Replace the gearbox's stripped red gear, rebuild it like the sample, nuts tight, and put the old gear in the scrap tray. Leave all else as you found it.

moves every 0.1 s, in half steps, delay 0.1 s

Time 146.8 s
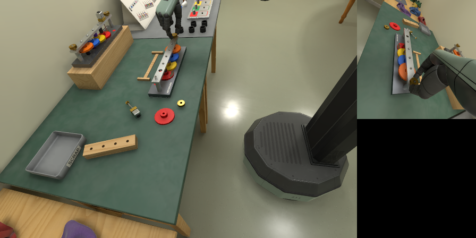C551 R479597452500600501437500422010t520535649i521576651m508554576r486552568e566553432

R502500501499442497500
R502500501499446497500
R502500501499450497500
R502500501499464497500
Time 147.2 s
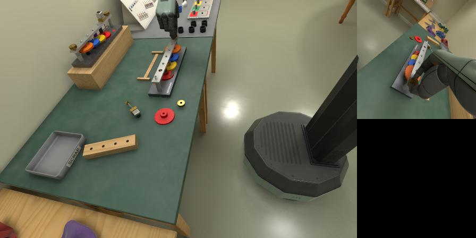C551 R479597452500600500479500402010t520536649i521576651m508554576r486552568e554539437

R502500501499484497500
hold
R502500501501500498500
Rt500513496
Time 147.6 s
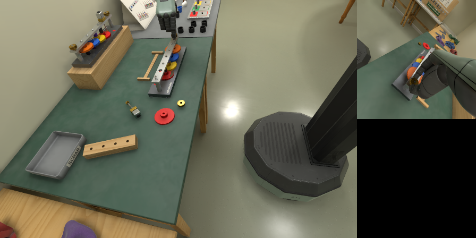C551 R479597451500600500496500400010t520536649i521576651m508554576r486552568e549532439

Rt500506498i501492498
Rt501500500i500501500
Rt500499500
hold
Rt500499500i500500499
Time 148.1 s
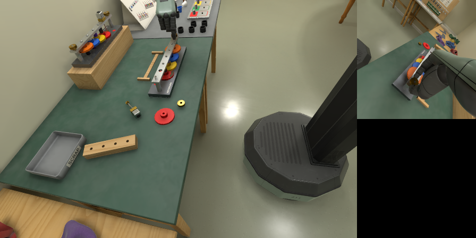C551 R479597452501600500495500400013t520534649i521578651m508554576r486552568e549532439

Rt500498500i500501500
Rt500497500i500503500
hold
R500500500500514500500t500499500m500499503r500499502
R500500500500536500500t500501500i499500499m500499507r500498506
R502502501500548500500r500499506
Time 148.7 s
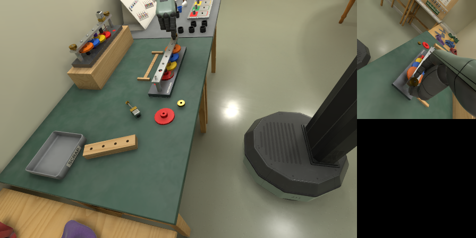C551 R479597452501600500491501400017t520531649i521581651m508554577r487552568e550534439

R502500501500552500500m499500507r500499507
R501500498500558500500m500500503r500499506
R501500498500566500500i500499500m500500503r500498504
R501500498502570501500m500500503r500499503
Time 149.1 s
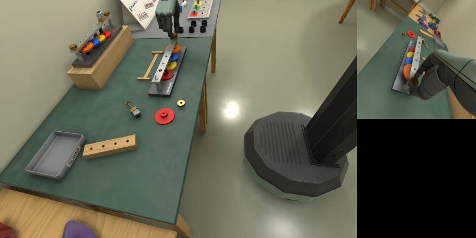C551 R479597452502600500452501412016t520532649i520581650m508553585r487550577e561548435

R500500500502572501500
R501502498499576502500m500500503
R500502500499578502500m500500502
R500502500502576501500
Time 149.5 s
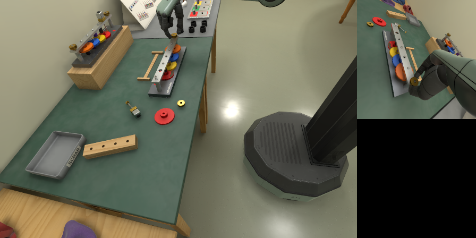C551 R480597452501600499412501452015t520532649i520581650m508552588r487549580e573561426

R499500497503574499500
R499500497503572499500
R500502500503568499500
R500502500502568501500
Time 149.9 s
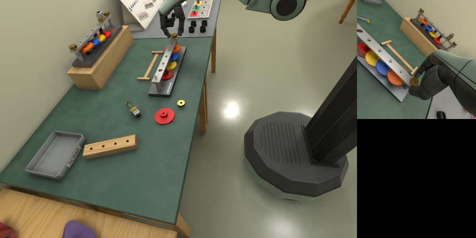C551 R480597452501600499400501508015t520532649i520581650m508552589r487549580e581568417

R498502499502568501500
R498500499501568498500
R498500499502568497500
R498502499502568497500
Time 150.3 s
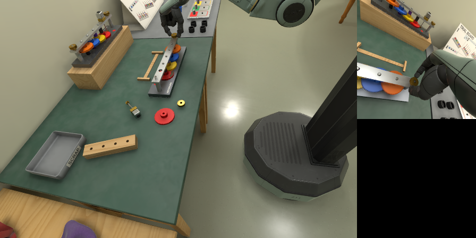C551 R480597452500600498418501557015t520532649i520581650m508552589r487549580e582570410

R500502500501570498500
R500500500503572499500
R500500500502574497500
R498500499501578496500
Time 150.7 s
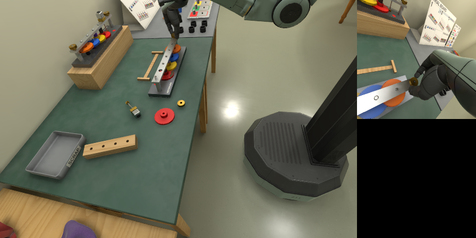C551 R480597452499600498459501591015t520532649i520580650m508552589r487549580e576567406

R498500499502580497500
R498500499502578497500
R500500500499578497500
R500498500499564497500
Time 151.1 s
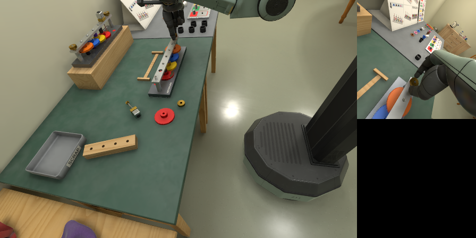C551 R480598451498600500519501598015t520532649i520580650m508552589r487549580e562558406

R500496500501532496500
hold
R500498500
Rt499500500
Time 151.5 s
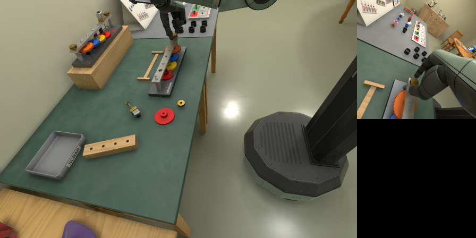C551 R480598451500600500547500588015t520532649i520580650m508552589r487549580e553551407

hold
Rt499503500i500498500
Rt500505500i500496500
Rt501500500i500496500
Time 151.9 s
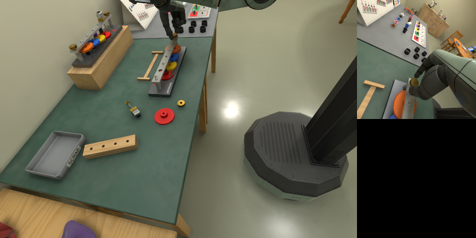C551 R480597452500600500546500589015t519532649i520580650m508552589r487549580e553551407

Rt500499500i500496500
Ri500495500
Ri500498500
Rt501507499i501496499r500500499
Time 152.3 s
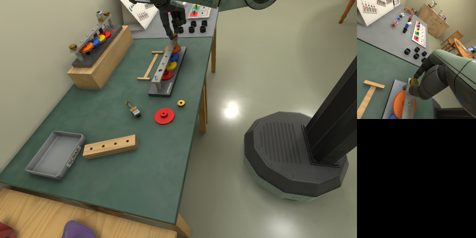C551 R480597452500600500546500589013t519532649i521576650m508552589r487549580e553551407

Rt501513497i502491497m500500496r500500496
Rt501517495i502486495
Rt501516496m500500496r500500496
R500500500499486502500i502485495m500500496r500500497
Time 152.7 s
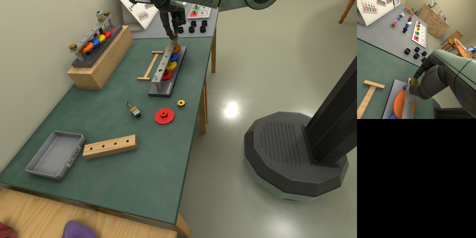C551 R480597451500600500546500589010t520534648i521575650m508553586r487549576e553551407

R500500500499454502500i502486496m500500496r500500497
R500498500500432500500m500500496r500501497
R500498500500424500500m500500496r500501497
R501500498500422500500
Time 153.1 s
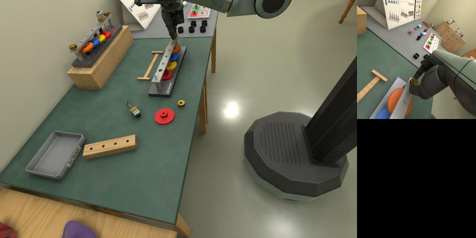C551 R480597452500600499510501599010t520535649i521575650m508553581r487549572e561558406

R503500499499422502500m500500497r500501497
R503500499499422502500i502485495m500501497r500501497
R501502498499424502500
R501502498499428502500m500501498r500501498
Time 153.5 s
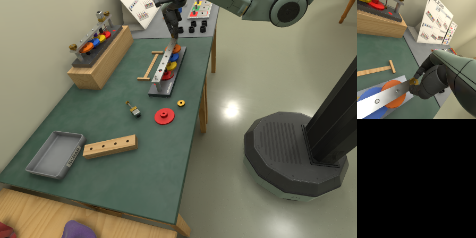C551 R480597452501600499452501588010t520535649i521575650m509553577r487551569e575567406

R503502499499430502500
R503502499499430502500
R503502499499432502500
R503502499497432501500
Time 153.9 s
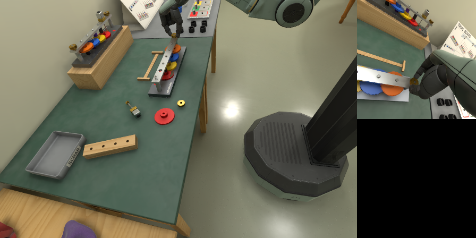C551 R480597452501600500414501550010t520535648i521575650m509554576r487551567e582570410

R502502501497432501500
R502502501498430499500
R503502499498428499500
R503502502497428501500
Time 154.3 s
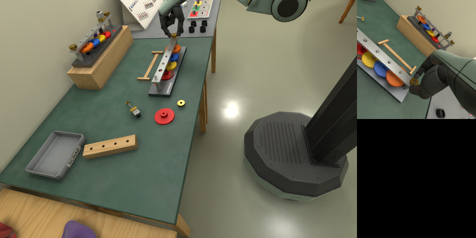C551 R479597452501600501400501499010t520535648i521576650m509554576r487551567e581568416

R503502502496426499500
R502502501497422498500
R502502501498422499500
R503500502498422499500
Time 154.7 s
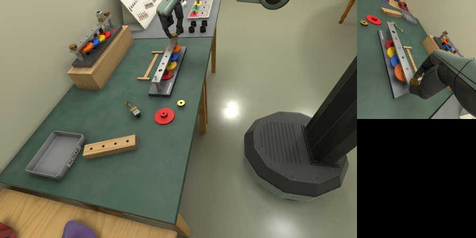C551 R479597452501600501417501444010t520535648i521576650m509554576r487551567e573561426

R502500504498424499500
R502500504499428497500
R501500503499438497500
R501500503498446499500
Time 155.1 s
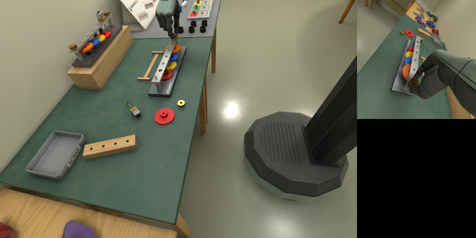C551 R479597452500600501459501409010t520536648i521576650m509554576r487551567e561548435

R501500503498448499500
R501502503499454497500
R501500503501472498500
hold
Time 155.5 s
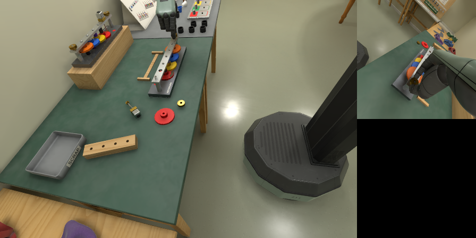C551 R479597451500600500494500400010t520536648i521576650m509554576r487551567e550533439

hold
R500500500500500500500
Rt499513496
hold
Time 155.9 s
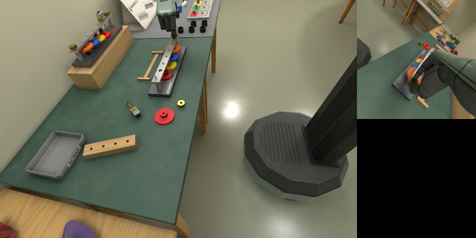C551 R479597451500600501496501400010t520536648i521576650m509554576r487551567e549532439

hold
R500500500
hold
hold
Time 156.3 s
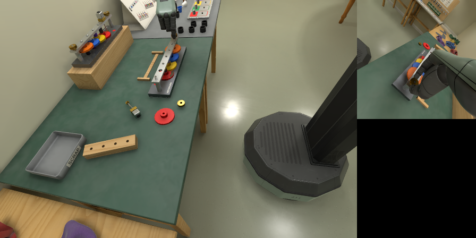C551 R479597451500600500496500400010t519535648i521576650m509554576r487551567e549532439

hold
Rt500512497i502485496
Rt500506499i501493499
Rt500499500i500501500
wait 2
Rt500499500i500501500
hold
Rt500499500i500501500
hold
R500500500500518500500
R500500500499542497500i500501500m500499505r500498505
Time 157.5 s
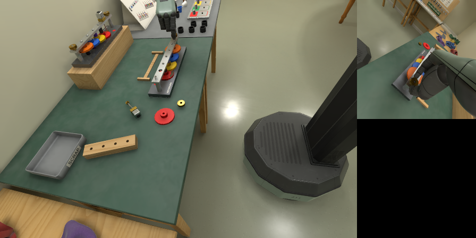C551 R479597451500600501496501400015t519533649i521579650m509554576r487551567e549532439

R503502499498552499500m500499507r500499506
R503502499500556500500m500500507r500500508
R502502501502564501500m500497505r500499507
R500500500502570501500m499498505
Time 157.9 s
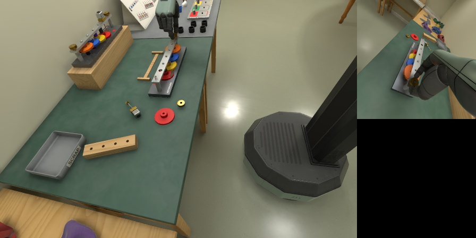C551 R479597452502600500460501408015t519533648i521580650m509553582r487550573e559545436

R501500498500572500500m499499504r500498504
R500502500500574500500m499502504
R500502500501578503500i499500500m500501502
R500500500502578501500m500501502
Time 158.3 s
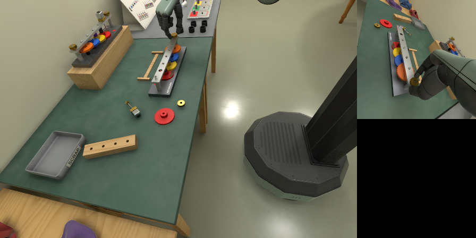C551 R479597452502600500417501444014t519533648i521580650m508551587r487548579e571559428

R501500498500574500500
R499500497502572501500
R501502498503570499500
R500500500503568499500
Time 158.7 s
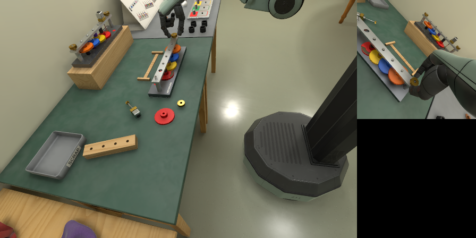C551 R480597452501600499400501499015t519533648i520580650m508552589r487548580e581567418

R498500499503568499500
R499502497503568499500
R501502498501568498500
R500502500501568498500
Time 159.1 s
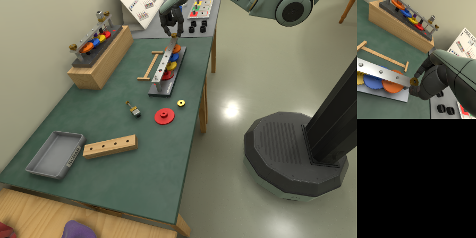C551 R480597452500600499413501550015t519533648i520580650m508552589r487548580e583570411

R498502499503570499500
R498500499503572499500
R498500499502574497500
R498502499501576496500
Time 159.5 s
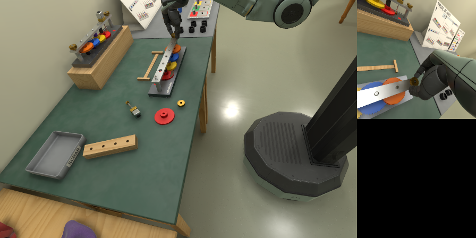C551 R480597452499600499452501588015t519533648i520580650m508552589r487548580e577568407

R498500499499576497500
R500500500502578497500
R500500500502580497500
R498498499499576497500
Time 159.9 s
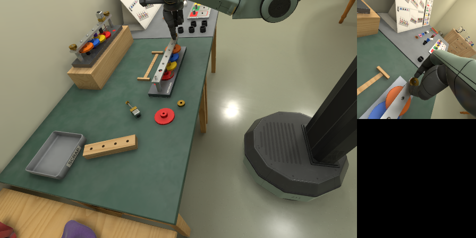C551 R480598451499600499510501600015t519533648i520580650m508552589r487548580e564560405

R500498500499550497500
R502496501499520497500
R503498499
hold
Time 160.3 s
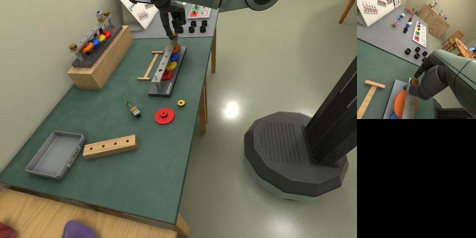C551 R480597451499600500546501589015t520532649i520580650m508552589r487548580e553551407

hold
Ri500498500
Ri501495500
Ri501494500
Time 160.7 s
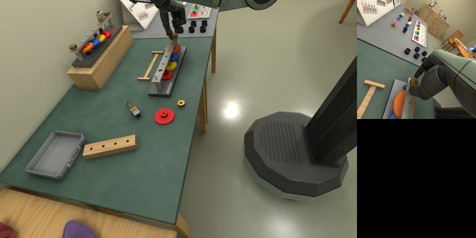C551 R480597451499600500546501589015t520532649i520580650m508552589r487548580e553551407

Ri501494500
Rt500504500i500495499
Rt500510498i501491497m500500497r500501497
R498500499500498500500t501516496i502486495m500500496r500500496
R498500499500474500500i502485495
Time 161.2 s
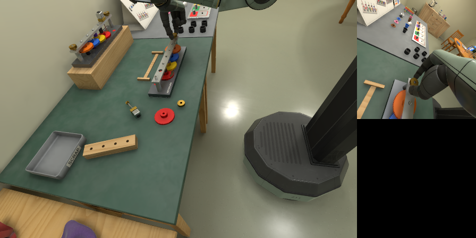C551 R480597451499600499546501589012t520533649i521576650m508553589r487548579e553551407

R501500498500442500500t501516496i502484495m500500496r500500497
R503498499500426500500t501512497i502486496m500500496r500500497
R501500498500422500500t502514497i503485496m500500496r500500497
R500500500500418500500t502515496i503484495m500500496r500501497
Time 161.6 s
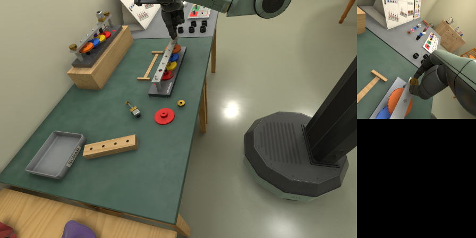C551 R480597451500600499511501599011t519535648i521576650m508553583r487549574e562559406

R502500501499420502500m500500496r500501497
R503500499499424502500r500501497
R503500499499426502500m500500497r500501497
R501500498499428502500
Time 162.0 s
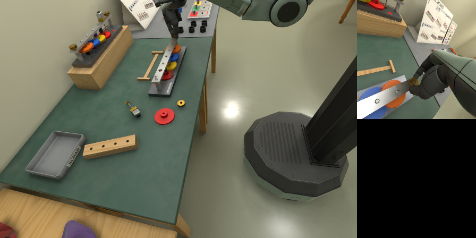C551 R480597452501600499452501588010t520535648i521576650m508553578r487549570e576567407

R501500498499430502500i502484495m500501498r500501498
R503500499499432502500
R503500499497432501500
R502500501497432501500
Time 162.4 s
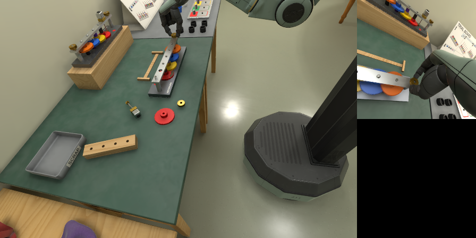C551 R480597452501600500414501550011t520535648i521576650m508554576r487551568e582570411

R502502501497432501500
R502500501497430501500
R502500501497428501500
R502500501498426499500
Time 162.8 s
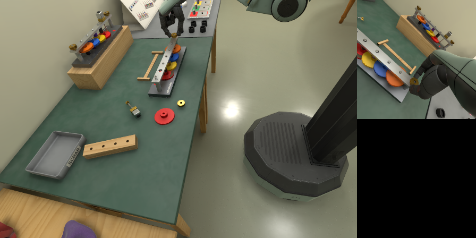C551 R479597452501600500400501500011t520535648i521576650m508554576r487551568e581568418

R502500501498424499500
R502500501497422498500
R502500501497422498500
R502500501498424499500
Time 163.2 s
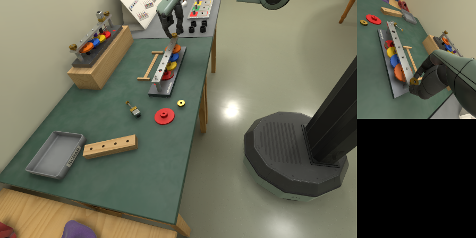C551 R479597452501600501417501444011t520535648i521576650m508554576r487551568e572560427

R502500501498426499500
R502500501498432499500
R502500501498442499500
R501500503499448497500
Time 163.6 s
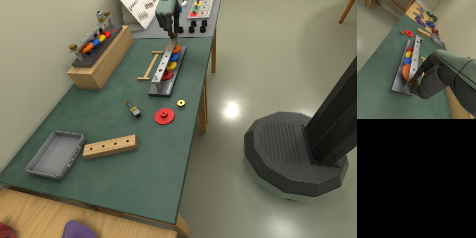C551 R479597452500600501459501409011t520535648i521576650m508554576r487551568e559546435

R501500503499448497500
R502500501499462497500
R502498501501484498500
hold
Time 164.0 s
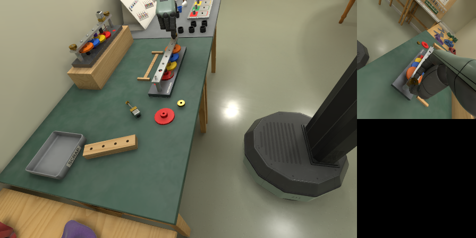C551 R479597451501600500494500400010t520535648i521576650m508554576r487551568e549532439

hold
Rt501510498i502489497r500501500
Rt500503499i500497499r500501500
Rt500499500i500501500r500499500
Rr500499500
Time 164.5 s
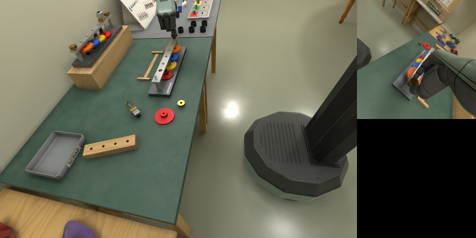C551 R479597452501600501496501400012t520535648i521577650m508554576r487551568e549532439

Rt501499500
Rt501499500i500500499
Rt501498500i500501500
Rt500498500
R499500502500504500500t500499500
R500500500500524500500
R501500498500544500500t500501500
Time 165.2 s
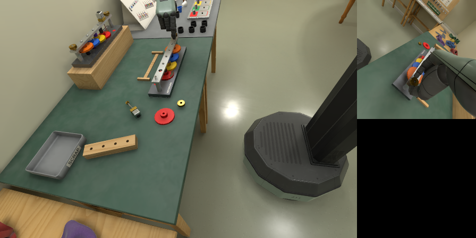C551 R479597452501600501494501400016t520532648i521580651m508554576r487550568e549532439

R503500499500550500500
R503500499499552502500m500499506r500499505
R500502500499562502500t499500500r500499506
R498502499500570500500m500499505
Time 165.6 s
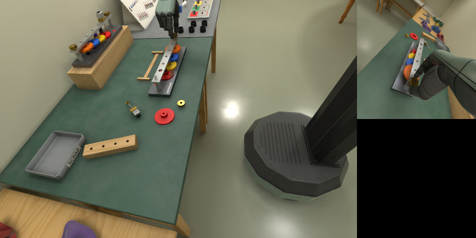C551 R479597452501600501459501409015t520533648i521580651m508553577r487550569e559546435

R501502498500574500500i499500499
R503502499500576500500m500500502r500499502
R501500498502578501500t500499500m500499504r500499504
R500500500502576501500
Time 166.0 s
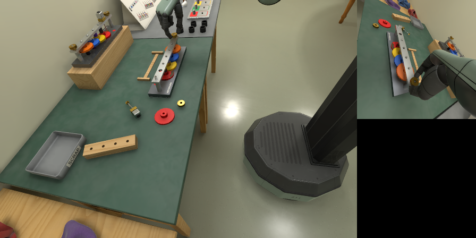C551 R479597452502600499416501445014t520533648i520580650m508552582r487549574e572559428

R500502500502574501500m500500503
R498502499502572501500m500501502r500500501
R499500497502570501500m500501502r500500502
R501500498503568499500m500500503
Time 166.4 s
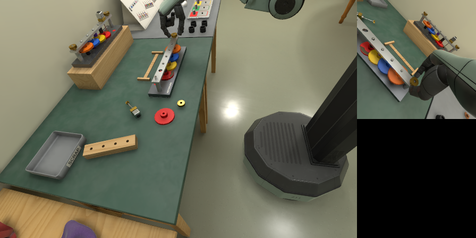C551 R480597452501600499400501501015t519532648i520581650m508552586r487548577e581567418

R500500500501568498500m500500503
R498500499501568498500r500500501
R498502499503568499500
R500502500503568499500
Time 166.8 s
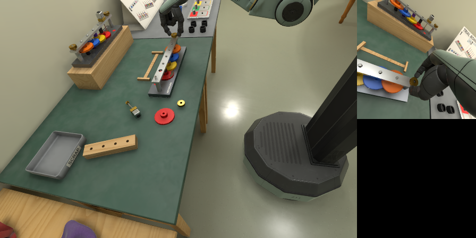C551 R480597452500600498414501551015t519532648i520580650m508552589r487548579e582570411

R500502500501570498500
R498500499502572497500
R498500499502572497500
R498500499502576497500
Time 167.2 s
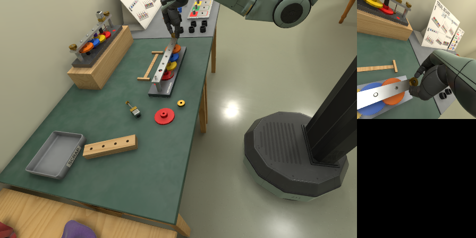C551 R480597452499600498453501588015t519532648i520580650m508552589r487548580e577568407

R501500498502578497500
R501500498501578498500
R498500499499578497500
R498500499499576497500
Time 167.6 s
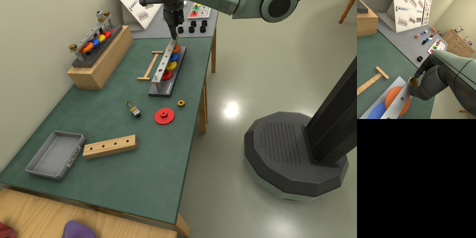C551 R480597451498600499511501599015t519532648i520580650m508552589r487548580e564560406

R499498497501548496500
R499498497499516497500
hold
hold
